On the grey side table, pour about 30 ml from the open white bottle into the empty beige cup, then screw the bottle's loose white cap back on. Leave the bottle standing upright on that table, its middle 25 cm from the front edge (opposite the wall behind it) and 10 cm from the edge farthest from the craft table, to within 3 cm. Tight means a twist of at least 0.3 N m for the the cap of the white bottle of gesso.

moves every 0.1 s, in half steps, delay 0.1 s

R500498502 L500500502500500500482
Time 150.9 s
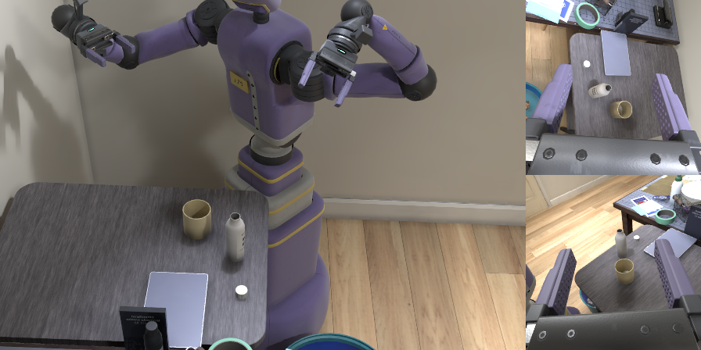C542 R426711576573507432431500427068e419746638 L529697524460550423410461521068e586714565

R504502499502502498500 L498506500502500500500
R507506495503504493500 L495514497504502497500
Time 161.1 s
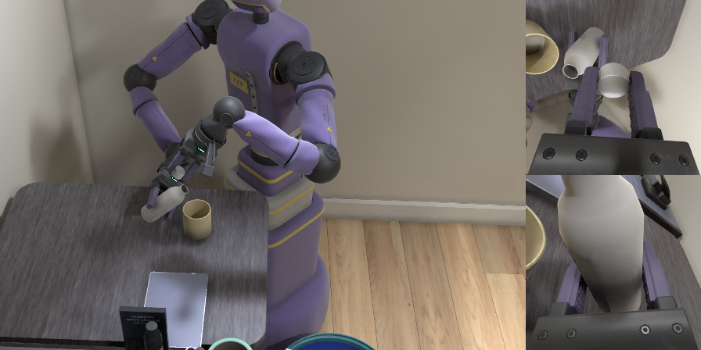C542 R447785531485509402429429505041e428756621 L459751527443582493418443508025e535740527

hold
R501496504500500510500
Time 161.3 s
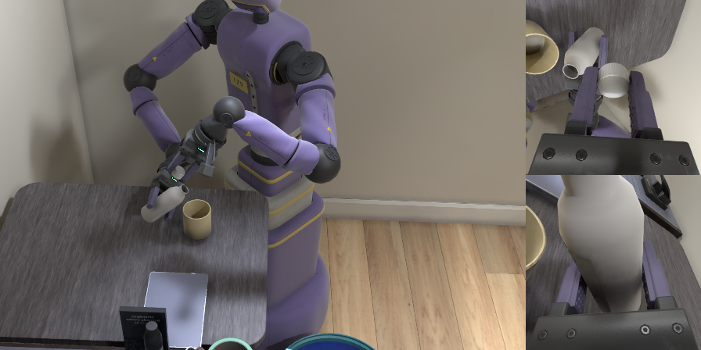C542 R447785532485509402429430505041e428756621 L459751527443582493418443508025e535740527

R501492504502500520500
R500490502501500526500
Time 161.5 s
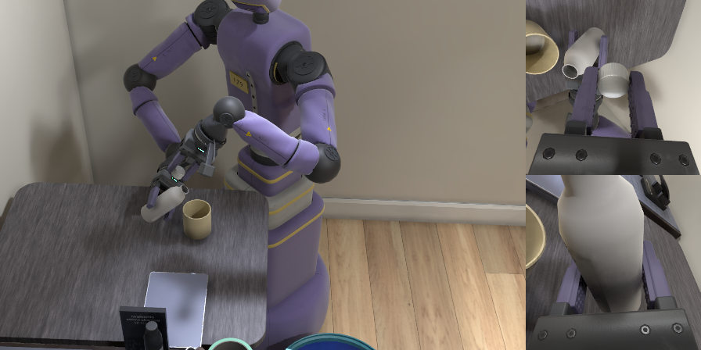C542 R447785532484508402433426505041e428755621 L459751527443582493418443508025e535740527

R502488502501500530500
R502488502502500532500
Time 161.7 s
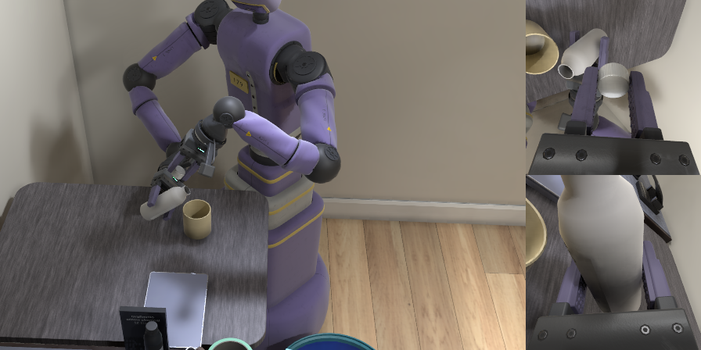C542 R447784532483507402442419504041e428755620 L459751527443582493418443508025e535740527

R503488504502500532500
R503486504502500532500e497484486
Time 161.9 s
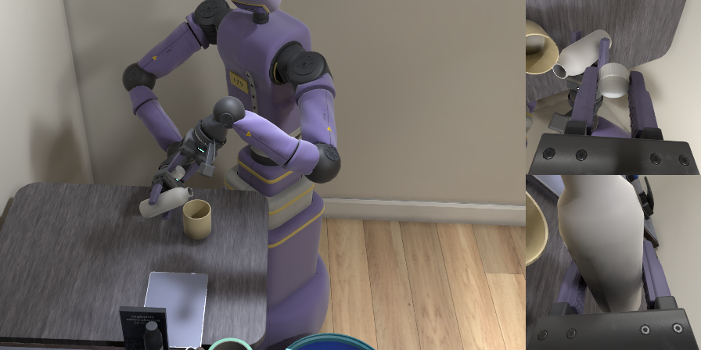C542 R447783532482505402455411503041e428754620 L459751527443582493418443508025e535740527

R500486502502500532500
R500486502502500534500
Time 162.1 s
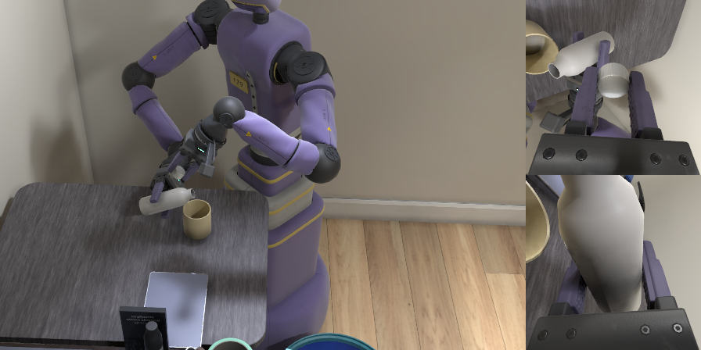C542 R447782532482504402464407503041e428752618 L459751527443582493418443508025e535740527

R500486502502500534500
R500484502502500532500
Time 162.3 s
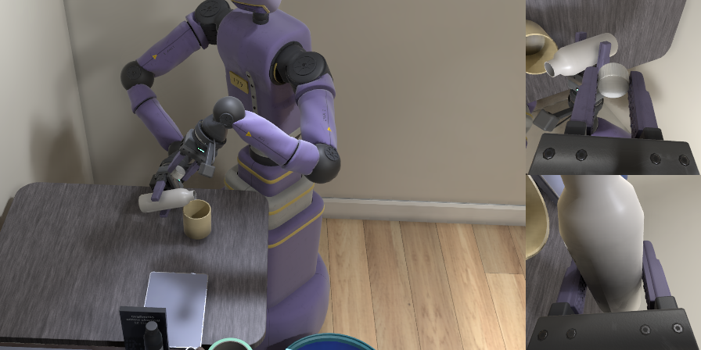C542 R447780532481503402477403502041e427751617 L459751527443582493418443508025e535740527

R501484504502500532500
R503486504501500528500
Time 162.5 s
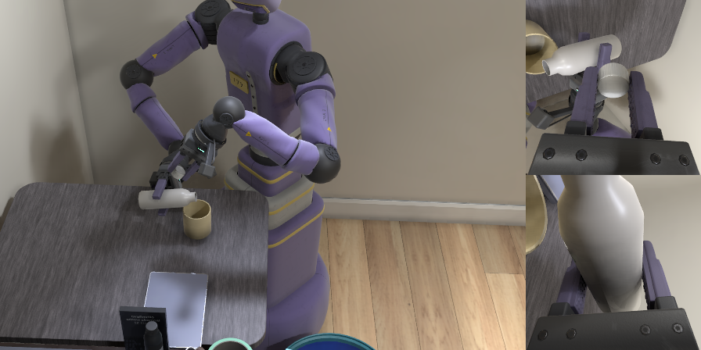C542 R447779532481502402489401501041e427749617 L459751527443582493418443508025e535740527

R502490502500500520500
R500492502500500510500
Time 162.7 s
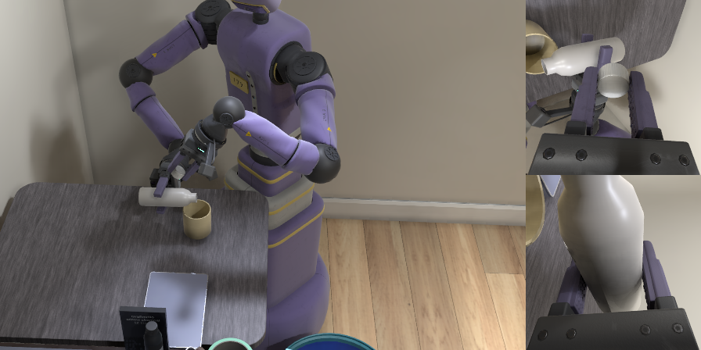C542 R447778531481500402501400500041e427749616 L459751527443582493418443508025e535740527

hold
hold
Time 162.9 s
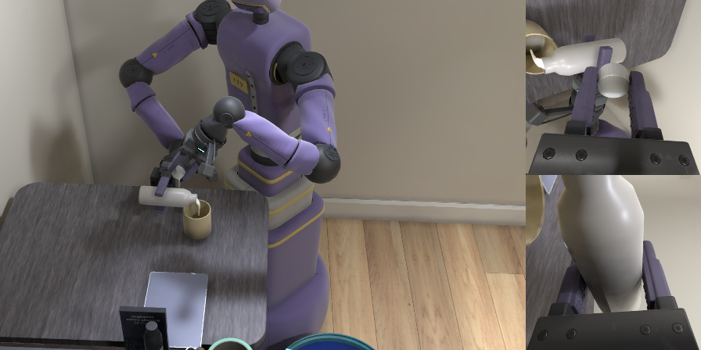C542 R447777531481500402502400500041e427748616 L459751527443582493418443508025e535740527

hold
hold
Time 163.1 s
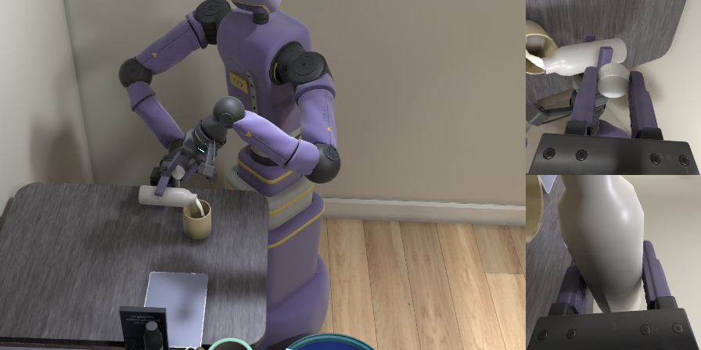C542 R447777531481500402502400500041e427748616 L459751527443582493418443508025e535740527

hold
hold
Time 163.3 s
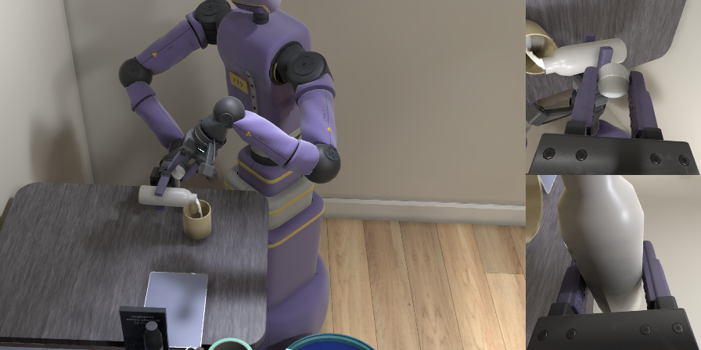C542 R447777531481500402502400500041e427748616 L459751527443582493418443508025e535740527

hold
hold
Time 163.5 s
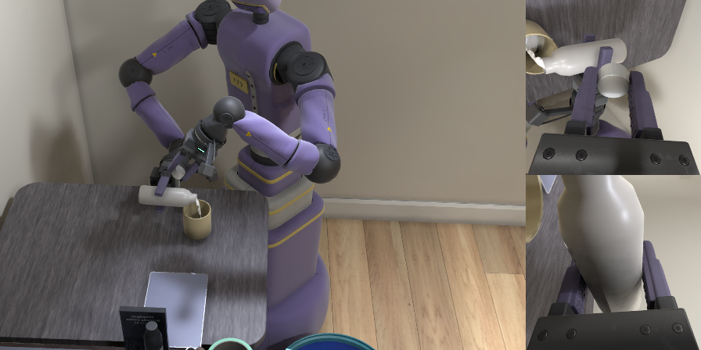C542 R447777531481500402502400500041e427748616 L459751527443582493418443508025e535740527

hold
hold
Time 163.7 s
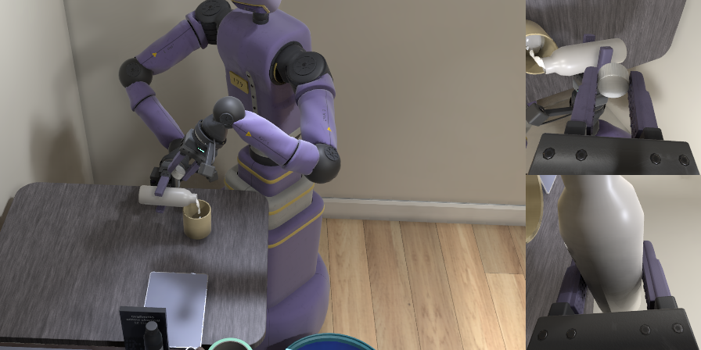C542 R447777531481500402502400500041e427748616 L459751527443582493418443508025e535740527

hold
hold
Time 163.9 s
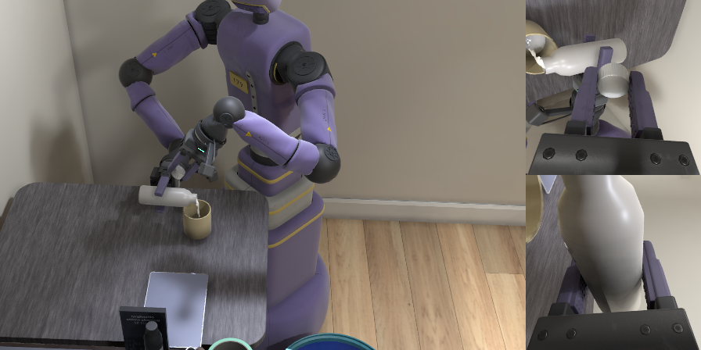C542 R447777531481500402502400500041e427748616 L459751527443582493418443508025e535740527

hold
hold
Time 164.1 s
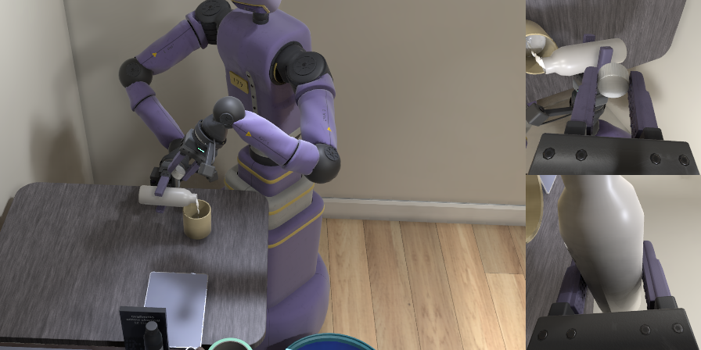C542 R447777531481500402502400500041e427748616 L459751527443582493418443508025e535740527

hold
R501498504500500502500
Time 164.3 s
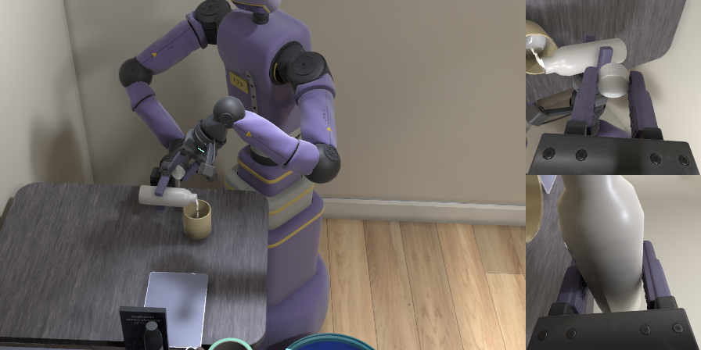C542 R447777531481500402502400500041e427748616 L459751527443582493418443508025e535740527

hold
hold
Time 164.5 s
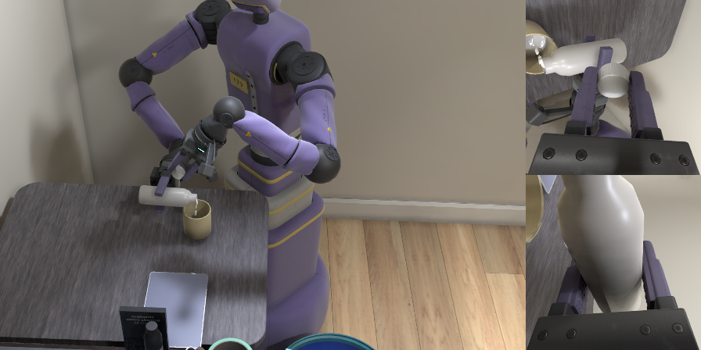C542 R447777532481500402502400500041e427748616 L459751527443582493418443508025e535740527

hold
hold
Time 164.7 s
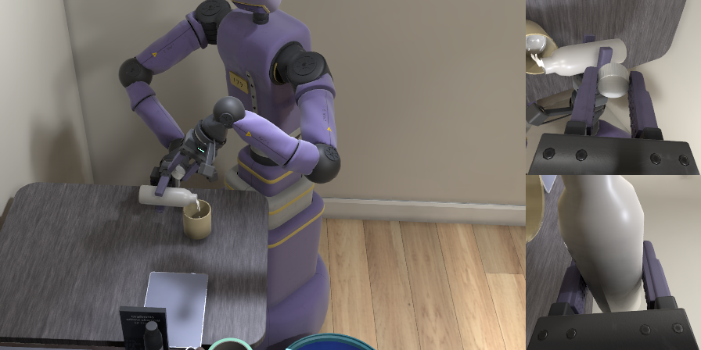C542 R447777532481500402502400500041e427748616 L459751527443582493418443508025e535740527

hold
hold
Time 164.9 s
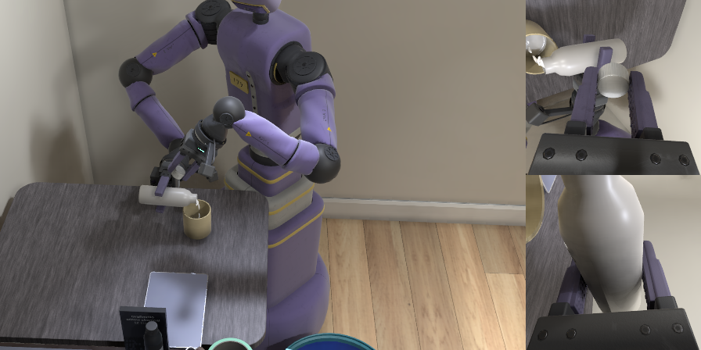C542 R447777532481500402502400500041e427748616 L459751527443582493418443508025e535740527

hold
hold
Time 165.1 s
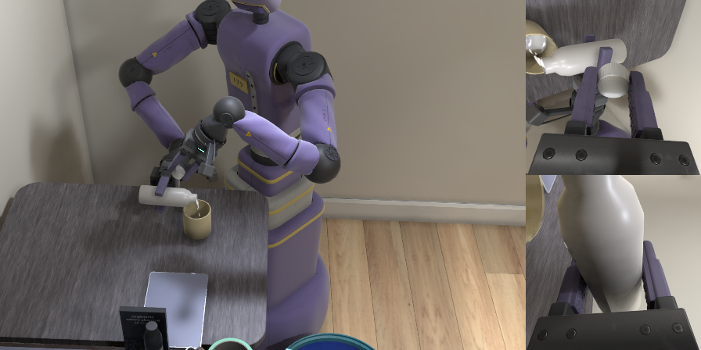C542 R447777532481500402502400500041e427748616 L459751527443582493418443508025e535740527

R500498502499500496500
R500504502497500484500e502502498
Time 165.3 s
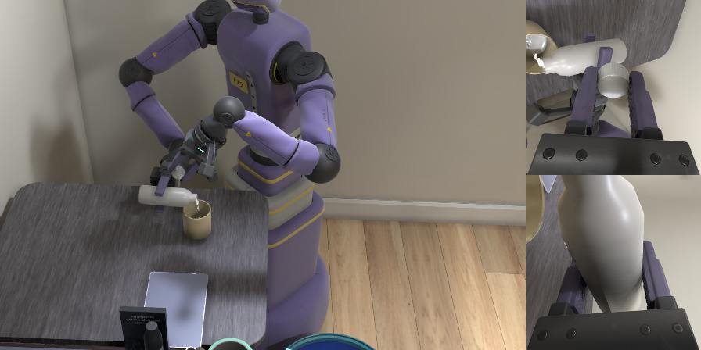C542 R447777531481500402501400500041e427748616 L459751527443582493418443508025e535740527

R499510504497500472500
R498514502497500460500
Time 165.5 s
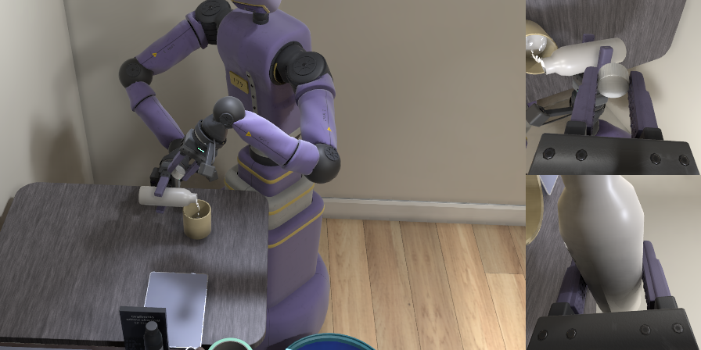C542 R447779532481501402491400501041e427749616 L459751527443582493418443508025e535740527

R500516502497500450500
R501514504498500454500
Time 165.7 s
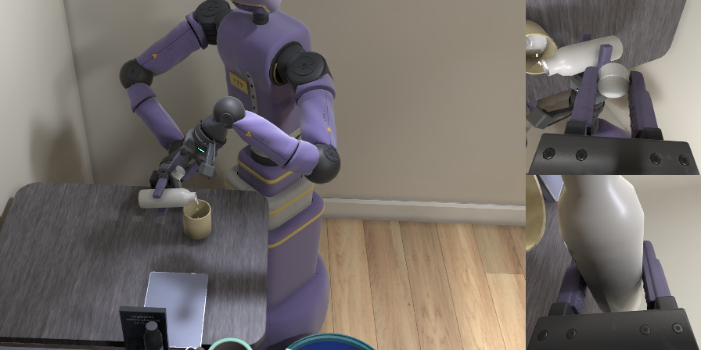C542 R447781531482503402472404502041e428752618 L459751527443582493418443508025e535740527

R499510504498500466500
R499504504499500482500
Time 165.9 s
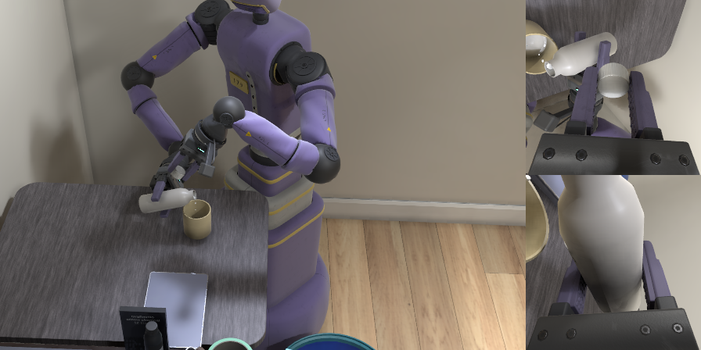C542 R447782532482505402461408503041e428753619 L459751527443582493418443508025e535740527

R501500504499500494500
hold
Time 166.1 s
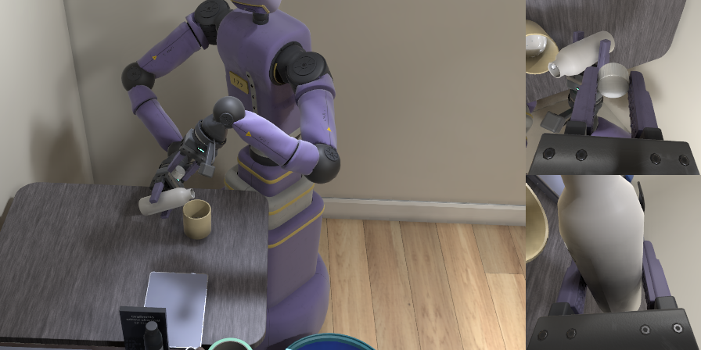C542 R447782532482505402456410503041e428754619 L459751527443582493418443508025e535740527

hold
hold
